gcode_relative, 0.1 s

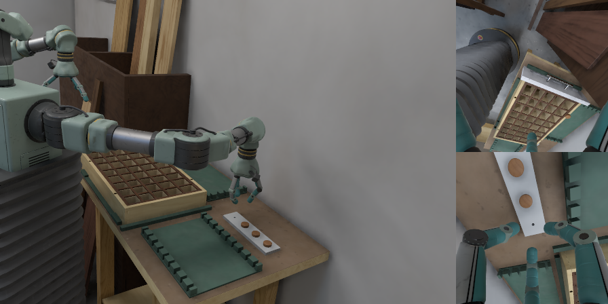R 404 -623 98, 0 0 -100, -27 96 0, 42, tips 0 -29 147, 25 14 147, -26 15 146. L 445 208 265, 0 0 -100, 89 45 0, 142, tips 0 109 127, 95 -55 129, -95 -55 129. Base. Camera -691 -1046 715, 85 38 -37, 44 -89 11

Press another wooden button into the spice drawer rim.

T1 G91 G1 X-2.3 Y-5.2 Z-12.1 A0.0 B0.0 C0.0 S42.1
